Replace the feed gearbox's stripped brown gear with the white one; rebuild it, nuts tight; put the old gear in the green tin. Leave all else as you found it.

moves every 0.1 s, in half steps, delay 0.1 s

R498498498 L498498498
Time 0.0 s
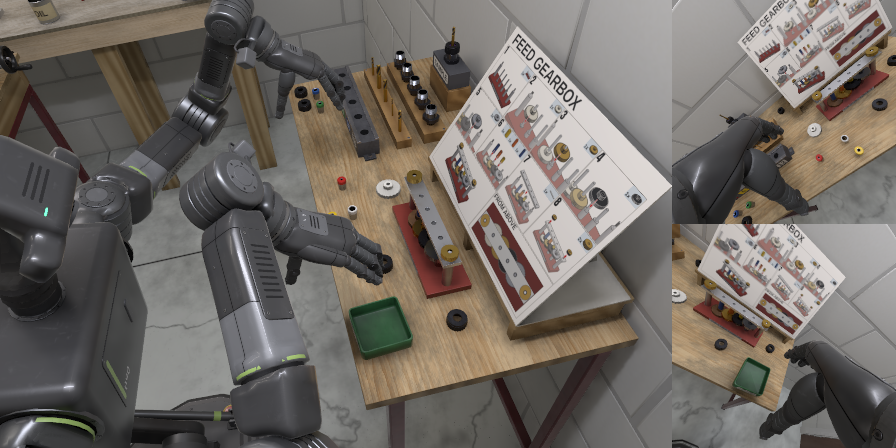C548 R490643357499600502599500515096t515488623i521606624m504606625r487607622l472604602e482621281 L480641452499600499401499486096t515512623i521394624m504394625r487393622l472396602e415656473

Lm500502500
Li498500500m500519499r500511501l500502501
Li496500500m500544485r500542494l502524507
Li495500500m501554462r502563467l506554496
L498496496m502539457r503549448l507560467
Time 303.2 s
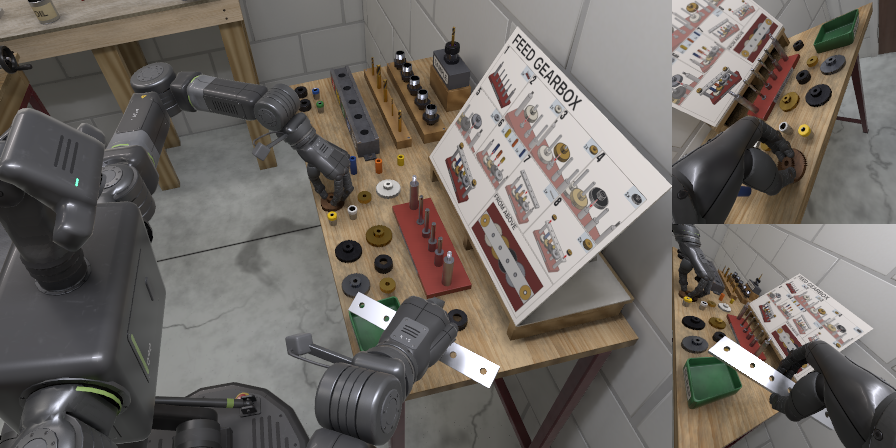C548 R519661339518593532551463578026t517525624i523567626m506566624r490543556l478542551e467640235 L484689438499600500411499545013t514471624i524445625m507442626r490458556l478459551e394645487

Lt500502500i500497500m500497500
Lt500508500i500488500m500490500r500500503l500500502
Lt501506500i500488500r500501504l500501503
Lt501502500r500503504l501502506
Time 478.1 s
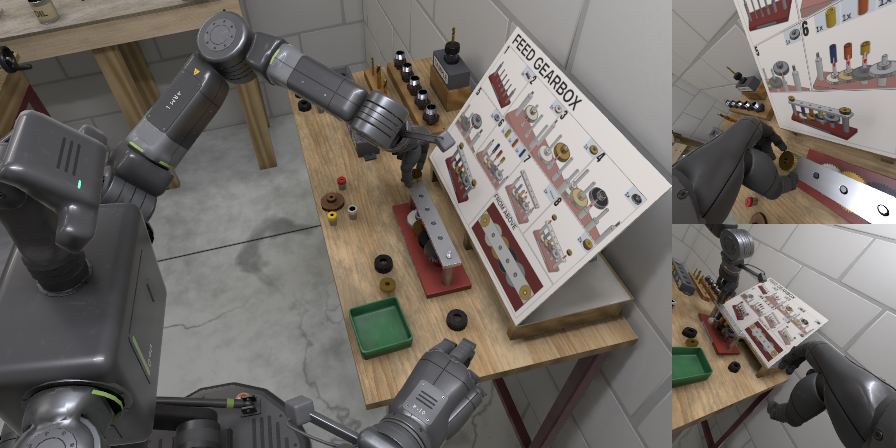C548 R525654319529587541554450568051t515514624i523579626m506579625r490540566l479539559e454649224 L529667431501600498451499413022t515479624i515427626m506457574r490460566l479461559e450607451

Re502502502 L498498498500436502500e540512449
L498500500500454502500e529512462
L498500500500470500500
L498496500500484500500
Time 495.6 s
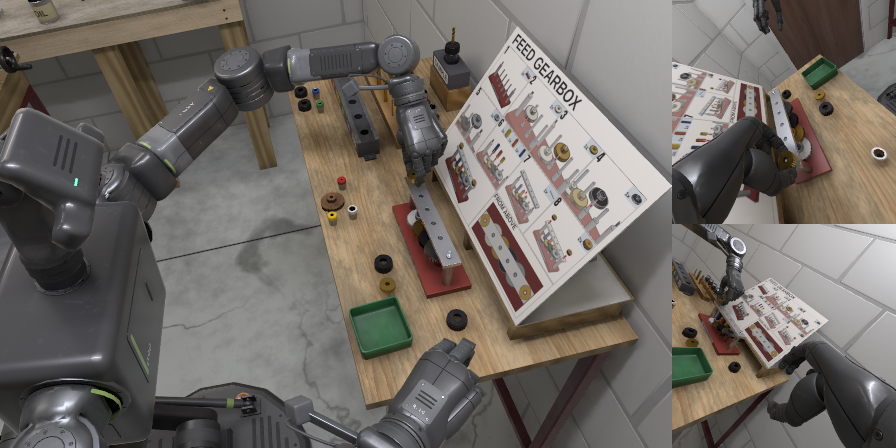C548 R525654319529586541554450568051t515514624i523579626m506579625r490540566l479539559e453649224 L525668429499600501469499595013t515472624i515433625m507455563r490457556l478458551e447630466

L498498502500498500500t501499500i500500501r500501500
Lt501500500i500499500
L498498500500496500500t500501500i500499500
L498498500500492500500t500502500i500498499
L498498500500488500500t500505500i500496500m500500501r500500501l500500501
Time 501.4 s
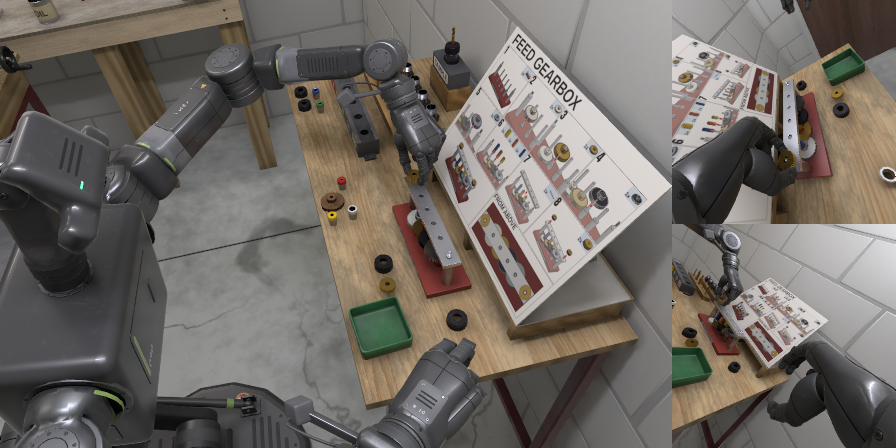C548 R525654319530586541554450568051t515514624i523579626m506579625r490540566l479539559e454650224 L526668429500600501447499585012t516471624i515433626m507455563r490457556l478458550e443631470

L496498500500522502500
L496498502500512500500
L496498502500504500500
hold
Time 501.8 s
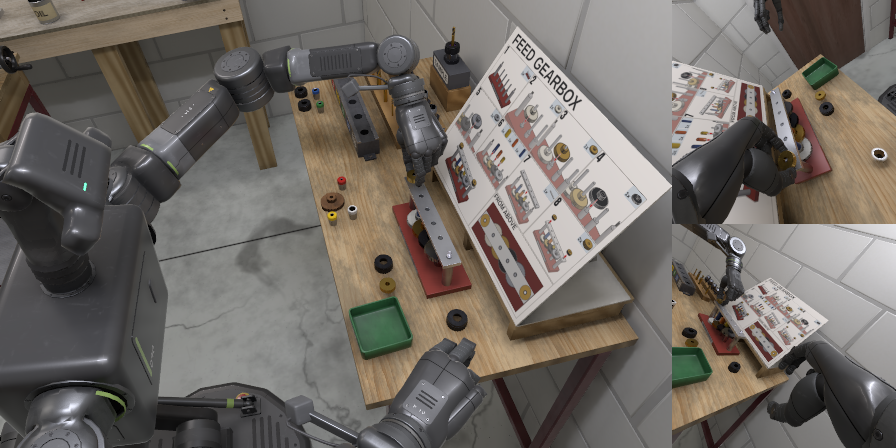C548 R525654319529586541554450568051t515514624i523579626m506579625r490540566l479539559e454650224 L525668429499600500468499595012t515472624i515433626m507455563r490457556l478458550e447631467

hold
Lt500494499i502509498
L498498500500498502500t500499500i500501500
L498498500500496502500t500501500i500499500
L498500502500494500500t500501500i500499500
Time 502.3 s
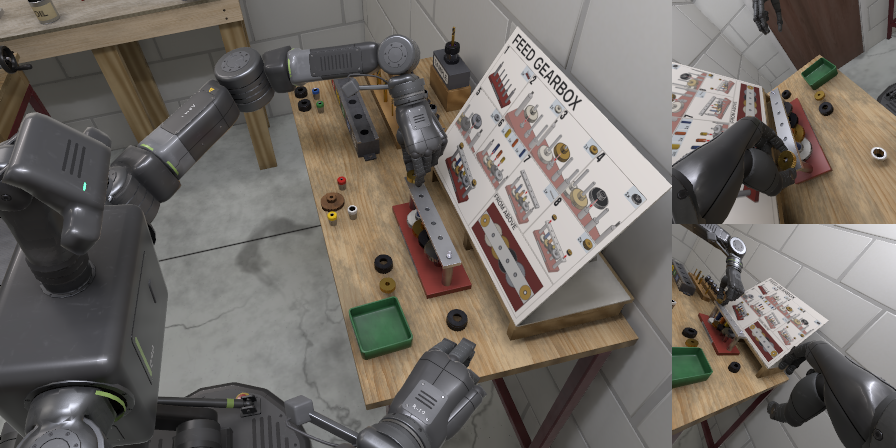C548 R525654319529586541554450568051t515514624i523579626m506579625r490540566l479539559e454650224 L525668429499600501469499595013t515472624i515433626m507455563r490457556l478458550e447631467

L498500502500492500500t500502500i500498500
L496498500500486500500t500503500i500498500
L498498498500470500500t500504500i500495499m500501504r500501502l500501501
L498498500500454500500t500504500i500496499m500502507r500502506l501502505
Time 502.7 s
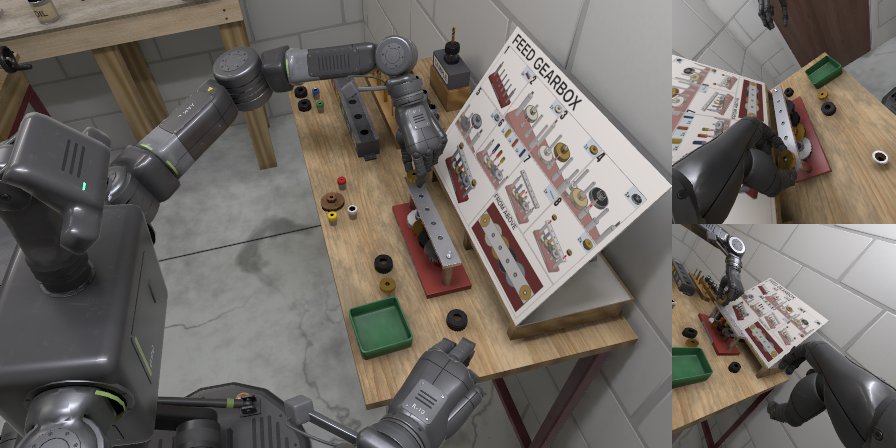C548 R525654319529586541554450568051t515514624i523579626m506579625r490540566l479539559e454651224 L525668429499600501462499593017t515475624i515430626m507455563r490457556l478458550e445631468

L496498500500434500500i500498500m499502507r500501504l500502504e456482528
L496498500500420498500m499500506r500503504l501501505e452472524
L498498498500414498500t500501500m500499504r500502504l500501504e461466515
L498498498500412500500m500500502l501501504e474462504
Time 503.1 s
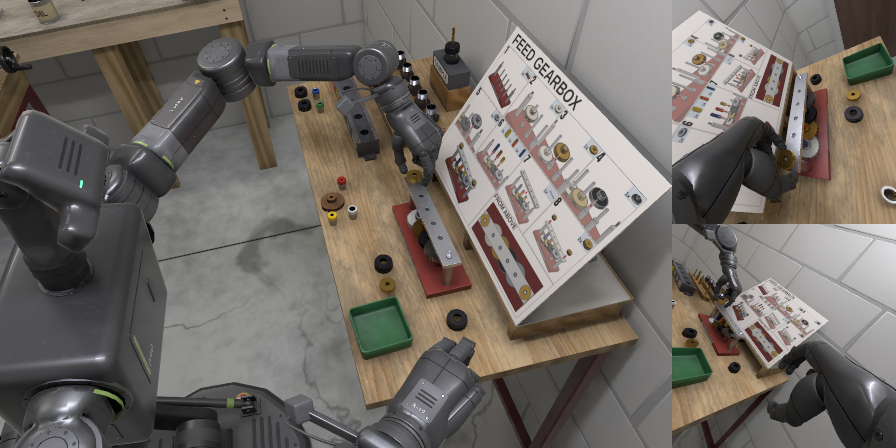C548 R525654319529586541554450568051t515514624i523579626m506579625r490540566l479539559e454650224 L526668429498600500426499567021t515478624i515426626m506457571r490459561l478460555e437627473

L500498498500410500500i500501500m500500502r500500502l500500502e487460493
L500492498500412498500r500500502l500500501e499456484
L496498498500410500500e514458473
L498496500500406500500r500499501e529454460
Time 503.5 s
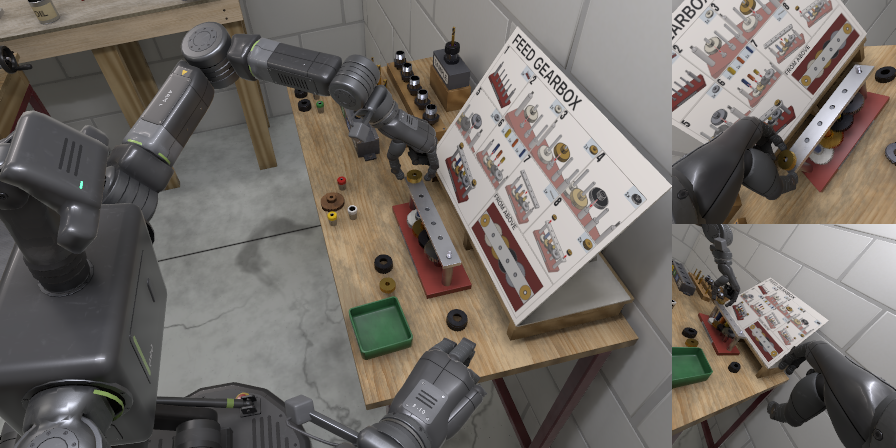C548 R525654319529587541554450568051t515514624i523579626m506579625r490540566l479539559e454650224 L527668429499600499400499508022t515479624i515427626m506457574r490461565l478461559e433619472

L500498500500404500500e542458448
L502496498500402500500e551460438
L500498500500400502500e558468427
L500498500502402502500e560478423
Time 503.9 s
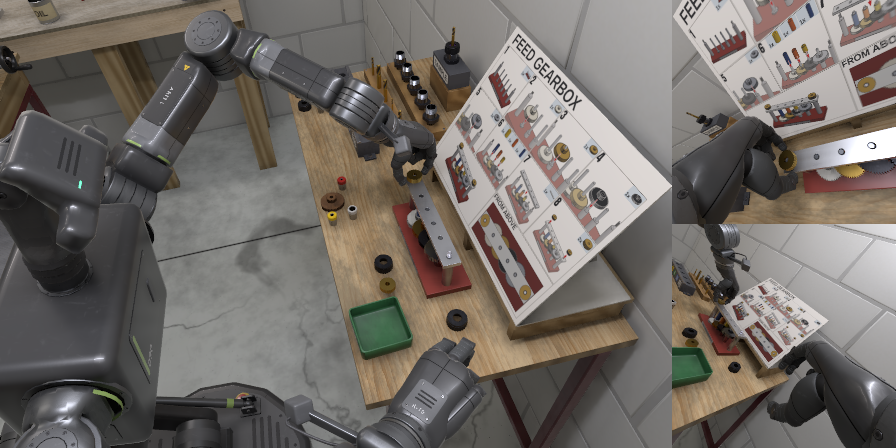C548 R525654319529587541554450568051t515514624i523579626m506579625r490540566l479539559e454650224 L529668430500600498418499442022t515479624i515427626m506457574r490460566l478461559e441610462

L498500500502404502500e560490425
L498498498500408500500e556498427
L498498498500422500500e547506436
L498500500500436502500
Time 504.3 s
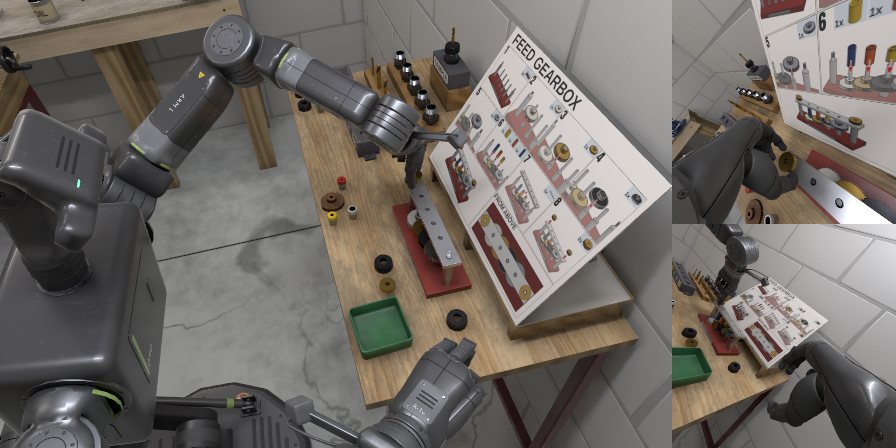C548 R525654319530586541554450568051t515514624i523579626m506579625r490540566l479539559e454649224 L529667431502600499475499403022t515479624i515427626m506457574r490460566l478461559e453607448

L498498500500454502500
L496498500500470502500
L496498500500484500500
L498498500500494500500
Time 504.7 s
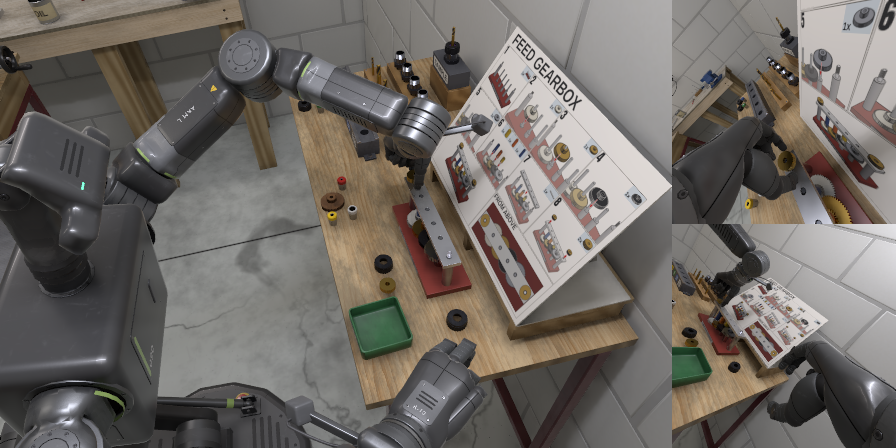C548 R525654319529586541554450568051t515514624i523579626m506579625r490540566l479539559e454650224 L529668432501600499511499401022t515479624i515427626m506457574r490460566l478461559e459609440

hold
hold
Lt500498501i500505500
L498500502t500496501i500506500
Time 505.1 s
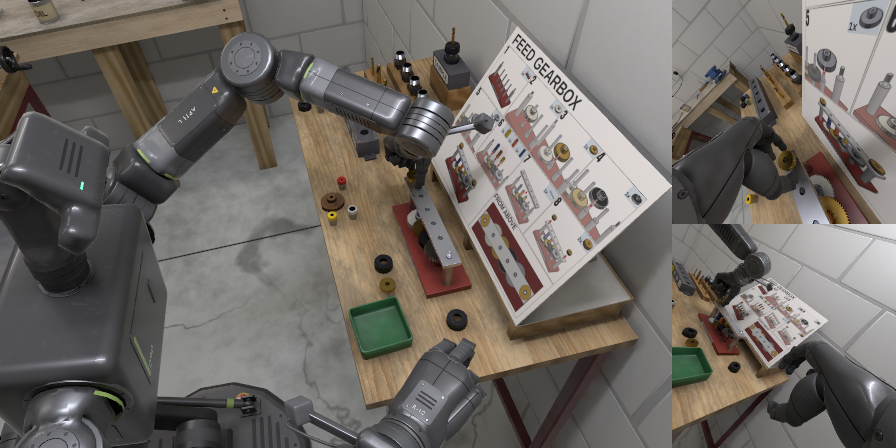C548 R525654319529586541554450568051t515514624i523579626m506579625r490540566l479539559e454650224 L529668432501600500514500401022t515479624i515427626m506457574r490460566l478461559e460610439

L498500502500502500500t500496500i500506500
L496498502500504500500t500494500i500506500
L496498502500508500500t500494500i500501500
L498498502498512500500t500495500
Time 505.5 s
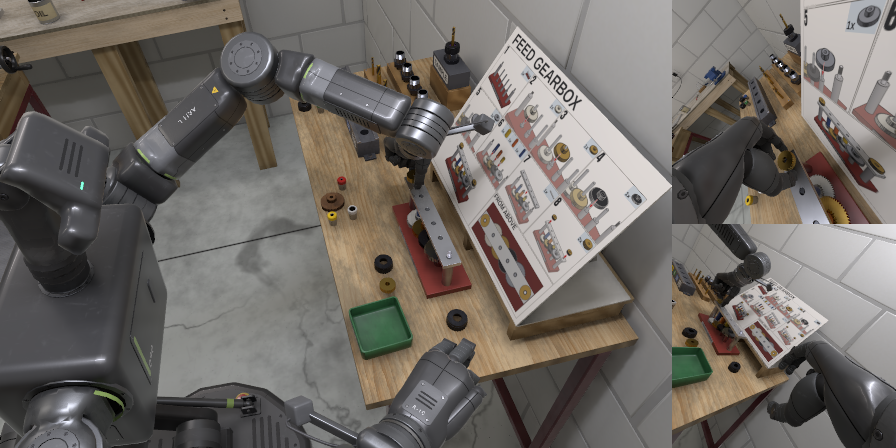C548 R525654319529586541554450568051t515514624i523579626m506579625r490540566l479539559e454650224 L528668432500600500513500401015t515474625i515432626m506457574r490460566l478461559e460610440

L498498500498524500500t501497499i501507498
L496498502500540498500t501492498i502514497m500500498r500500498l501499498
L496498502500556498500t501487496i503519495m500500497r500500497e469486539
L496498502500570500500t500486496m500500497r500500497l501500497e462488547
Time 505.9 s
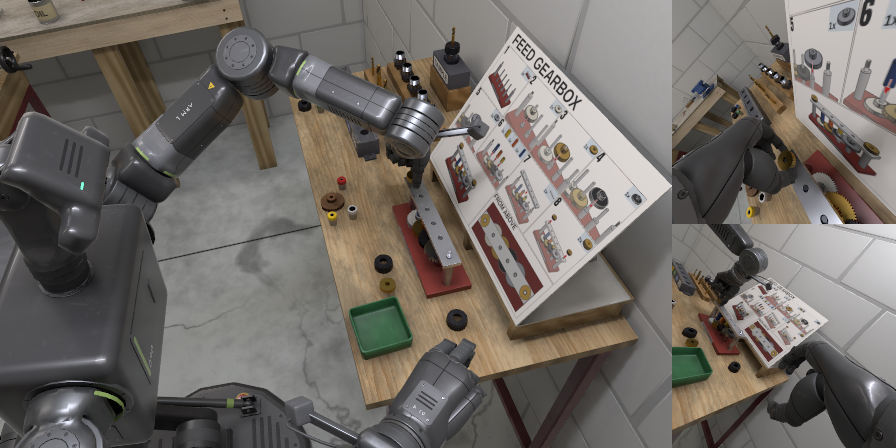C548 R525654319529586541554450568051t515514624i523579626m506579625r490540566l479539559e454650224 L529668431500600499499499400013t515472625i515432626m506457574r490460566l478461559e457609444

L496498500500580500500i502516495m500500497r500500497l500500498e456498558
L496498500500586500500m500500497r500500497l500500498e451508566
L496498500498588500500m500500497r500500497l500500498e447516568
L496498502498588500500e449524566
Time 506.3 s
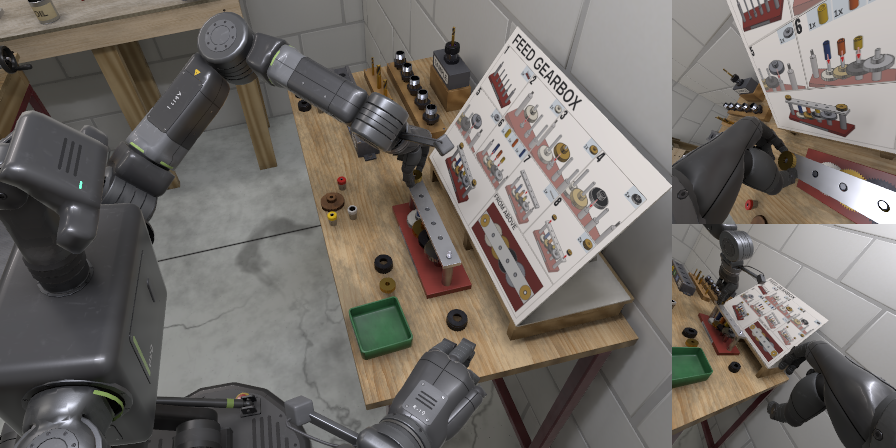C548 R525654319529586541554450568051t515514624i523579626m506579625r490540566l479539559e454650224 L529668430500600499442499419012t516472624i515434626m506457569r490460561l479460556e447608455

L496498502500588498500m500500497r500499497l500499498e451532562
L496498502500588498500e456538556
L496498502498588500500m500500497r500499498l500499498e464542547
L496498502498588500500e473542536
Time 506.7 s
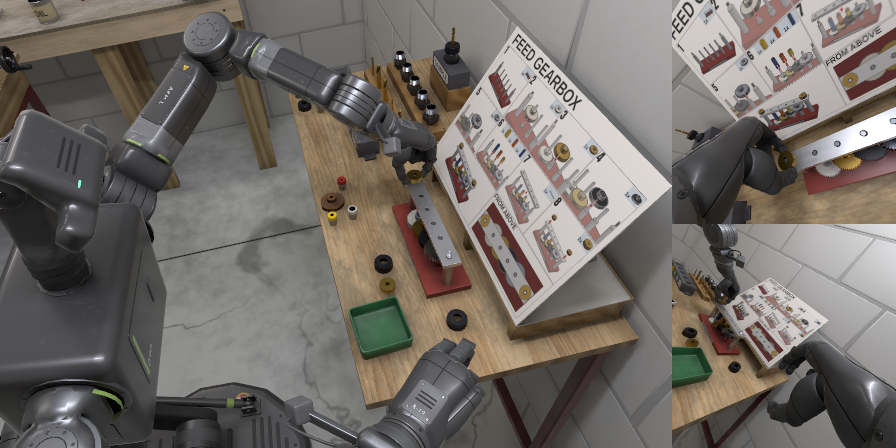C548 R525654319529586541554450568051t515514624i523579626m506579625r490540566l479539559e454650224 L528668429499600500407499463012t516472624i515434626m507457566r490459559l479460553e437614468

L496498502498586500500t499487496m500499498r499499498l500499498e486542525
L496498502498586500500e501542516
L498498504498586500500e515540507
L496498504498586500500e528538496
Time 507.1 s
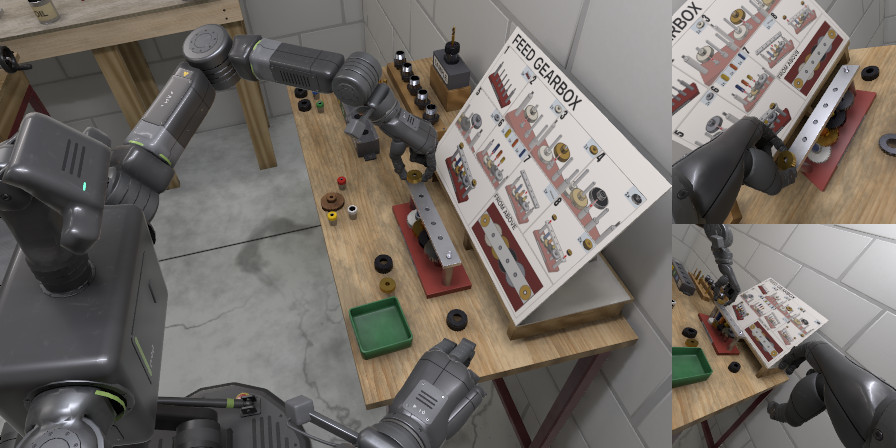C548 R525654319529586541554450568051t515514624i523579626m506579625r490540566l479539559e454650224 L527668428499600500406499534012t515472624i515434626m507456563r490458556l478458551e433622473

L496500502498584500500e539532485
L498500502500578500500
L498498502500564502500
L498500502498550502500
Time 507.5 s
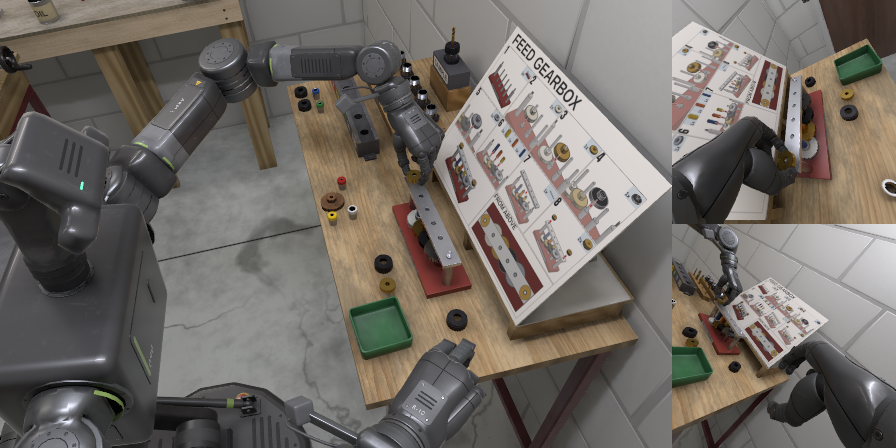C548 R525654319529587541554450568051t515514624i523579626m506579625r490540566l479539559e454650224 L526668428500600501443499582012t515472624i515434626m507456563r490458556l478458551e440629471

L498500502498536502500
L498500502500522502500
L496500502500510502500
hold
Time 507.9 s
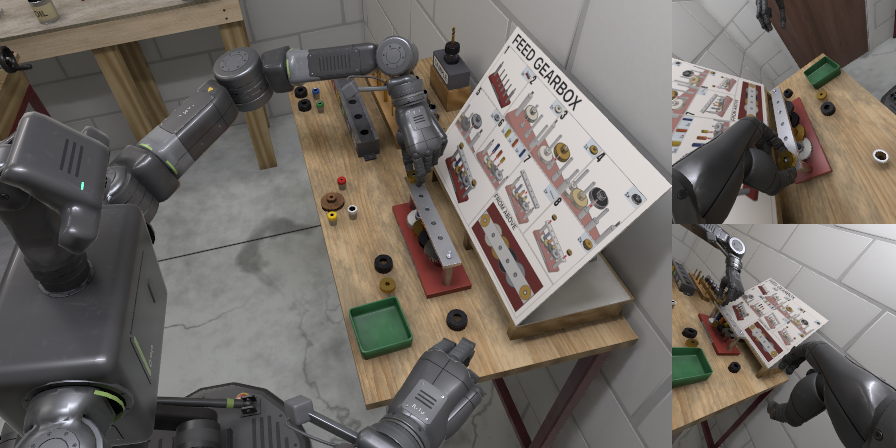C548 R525654319530586541554450568051t515514624i523579626m506579625r490540566l479539559e454650224 L525668429499600500466500594012t516472624i515434626m507456563r490458556l478458551e447631467

hold
L498498502t499489497i502513496r500499500
L498498500502498500500t500496499i501505499
Lt500501500i500499500r500501500
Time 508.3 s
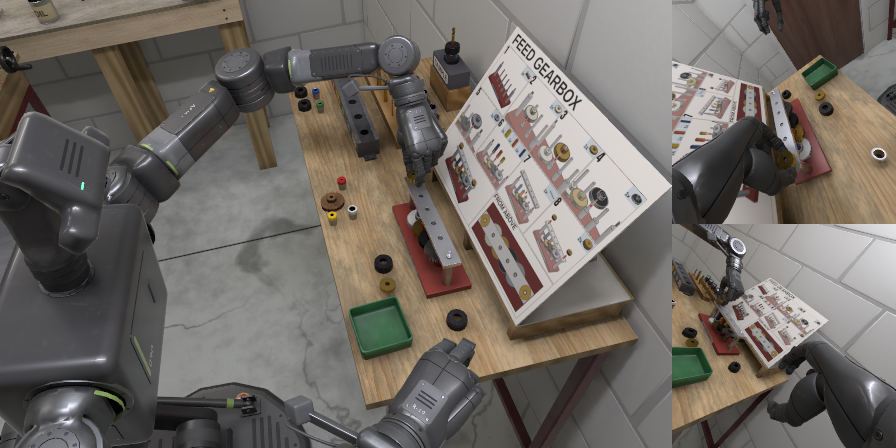C548 R525654319529586541554450568051t515514624i523579626m506579625r490540566l479539559e454650224 L525668429499600500469500595012t515472624i515434625m507456563r490458556l478458551e447631467

L498498502500496500500t500501500r500501500
L498498502500492500500t500502500i500498500
L498498500500486500500t500502500i500498500
L496498500500470500500t500505500i500495500m500500501r500500501l500500501e477490516
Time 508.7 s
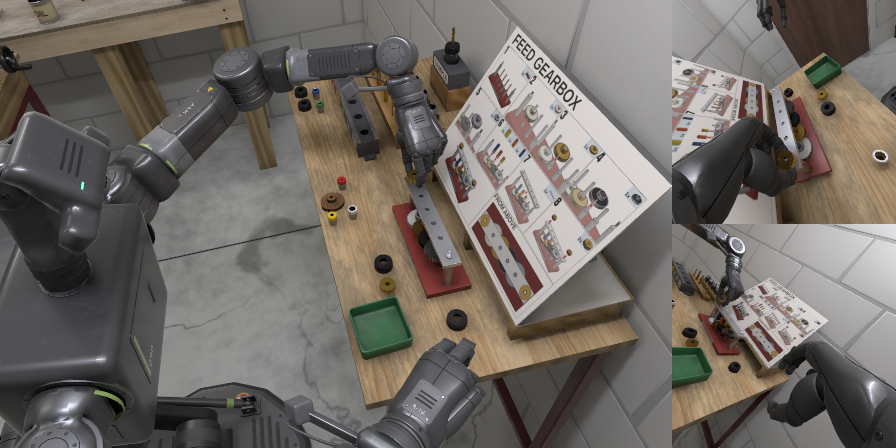C548 R525654319529586541554450568051t515514624i523579626m506579625r490540566l479539559e454650224 L525668429499600501464499593016t515474624i515431626m507456563r490459556l478458551e446631467

L496498500500452500500i500495500m500501505r500501502l500501503e468484523
L496498500500434500500m500501507r500501505l501503504e456480528
L498500500500422500500t500502500i500499500m500501507l500501504e456476524
L498498500500416498500m500500505r500499505l500500502e459462515
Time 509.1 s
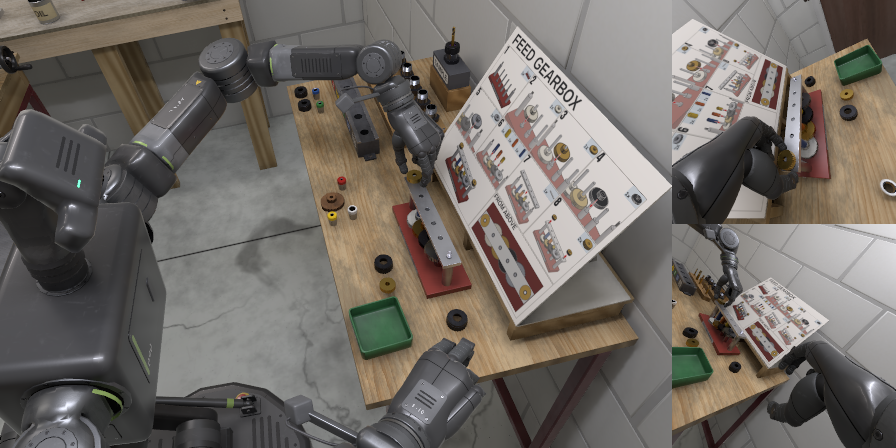C548 R525654319529587541554450568051t515514624i523579626m506579625r490540566l479539559e454650224 L526668429498600500436499577021t515478624i515427626m507457568r490460559l478460553e439628472

L498498498500416498500i500501500m500499504r500500505l500500502e470454502
L498498498500414500500e485452491
L498496498500414500500l501500502e499454482
L498492498500414498500r500500501e512460475
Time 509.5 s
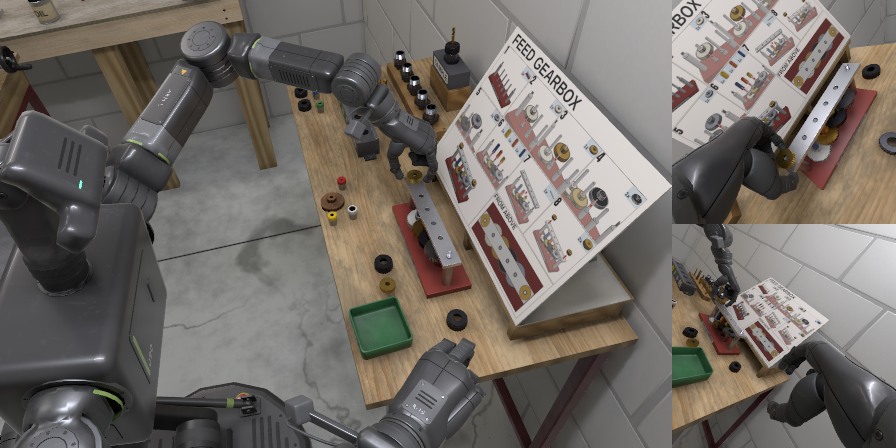C548 R525654319529586541554450568051t515514624i523579626m506579625r490540566l479539559e454650224 L527668429499600500402499518023t515479624i515427626m507456574r490460565l478460557e433620473

L498500498500408500500l500500502e529466464
L502496498500404500500e542460448
L502496500500402500500e549458436
L500496500500402500500e555466429
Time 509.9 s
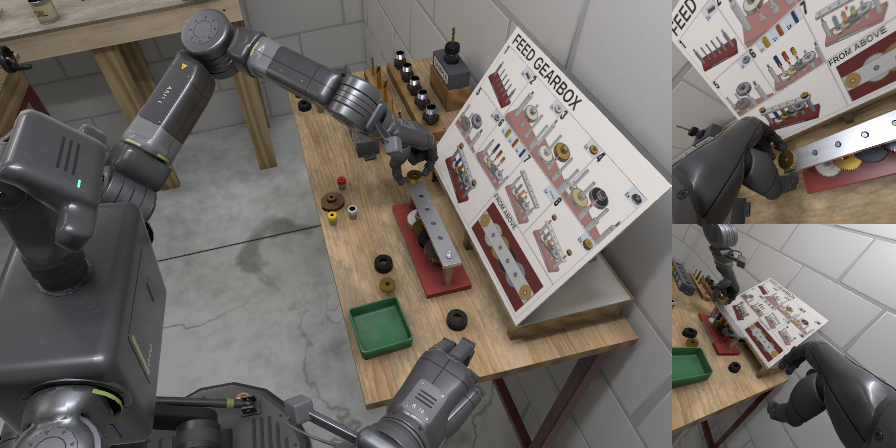C548 R525654319529586541554450568051t515514624i523579626m506579625r490540566l479539559e454650224 L528668429499600499408499461023t515479624i515427626m507456574r490460566l478460559e438611465

L500498498500402500500l501501501e560476423
L498498498500402502500e562486421
L498498500500406502500e558498425
L498498498500418502500e549508434
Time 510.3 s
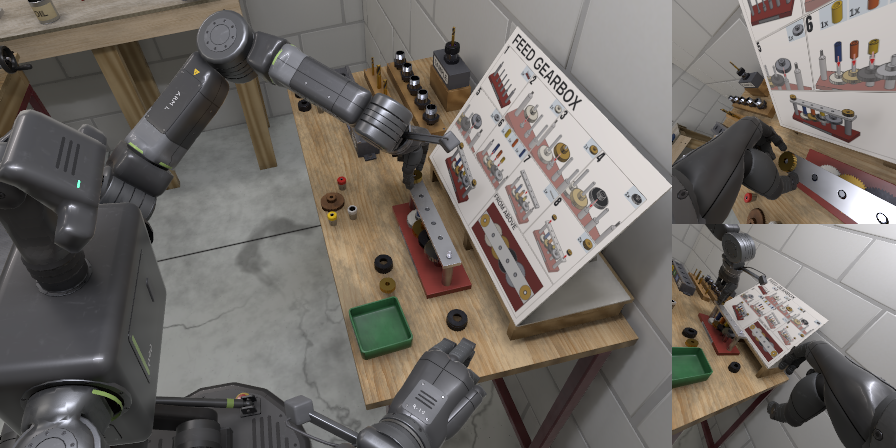C548 R525654319529586541554450568051t515514624i523579626m506579625r490540566l479539559e454650224 L529668431501600499464499407023t515479624i515427626m507456574r490460566l479461560e450605451

L498500498500432502500e542514446
L498500500500450502500e529514462
L498496502500466500500
L496502502500482500500
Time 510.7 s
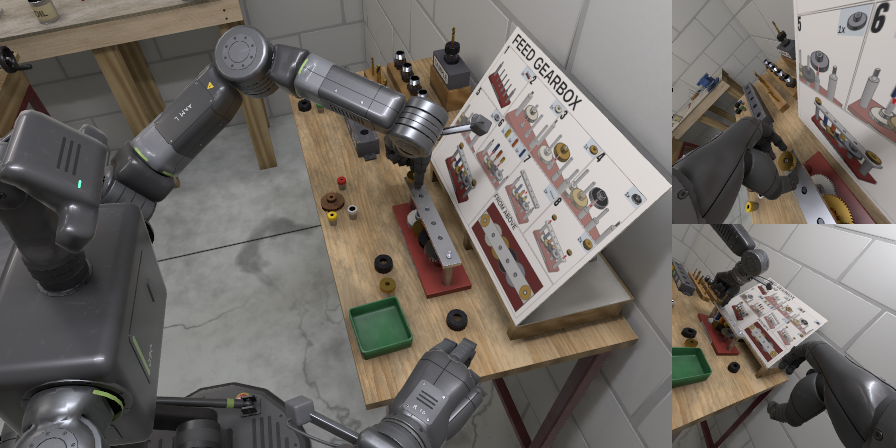C548 R525654319529586541554450568051t515514624i523579626m506579625r490540566l479539559e454650224 L529668432501600499509499400023t515479624i515427626m507456574r490460566l479461560e458607440

hold
hold
hold
Lt500496500i500506500
L498500502
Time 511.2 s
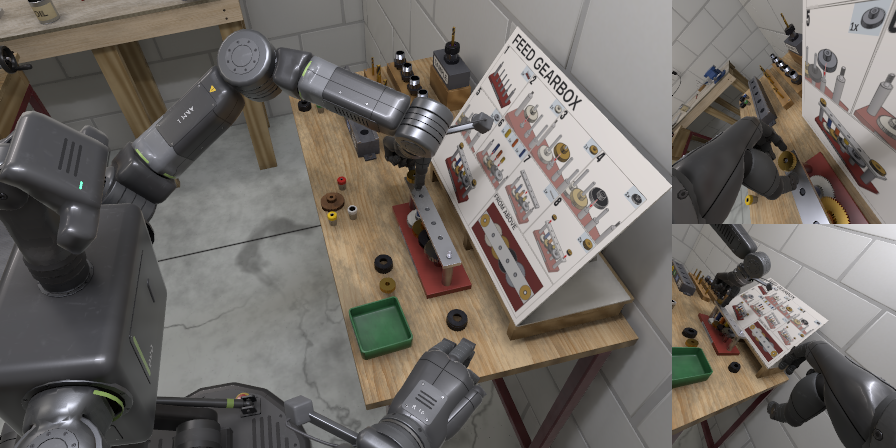C548 R525654319530586541554450568051t515514624i523579626m506579625r490540566l479539559e454650224 L528668432501600499514499401023t515479624i515427626m507456574r490460566l479461560e460608438

Lt500496500i500506500
Lt500496500i500506500
L496498500500502500500i500501499
L498496500500504500500t500501500i500503499
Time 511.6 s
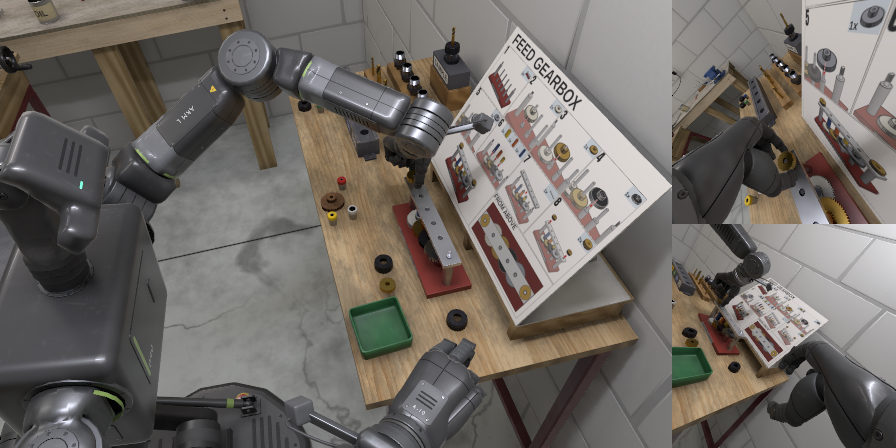C548 R525654319529586541554450568051t515514624i523579626m506579625r490540566l479539559e454650224 L529668432501600499514499401015t515475624i515433626m507456574r490460566l479461560e460608439

L498498500500510500500t500496499i501508498m500500499l500499499
L496498500500514500500t501490498i502514497m500500497r500500497l500500498
L496498500500518500500t501486497i503517496l501500497
L498498500498522500500m500500497r500500497l501500497
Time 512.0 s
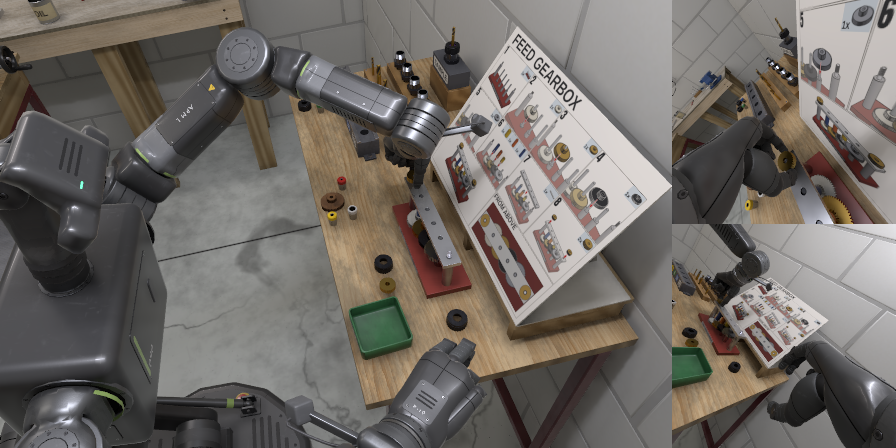C548 R525654319529586541554450568051t515514624i523579626m506579625r490540566l479539559e454650224 L528668432501600500507500400014t516474624i515434625m507456573r490460565l479461559e459608440

L498498500500528500500i502516495m500500497r500500497
L498498500500532500500t500492498i501512497m500500497r500500497l500500498
L498498500500538500500t499493498i501510497m500500497r500500497l500500498e480492524
L496498500500542500500t499495499i501508498m500500497r500500497l500500498e476492530
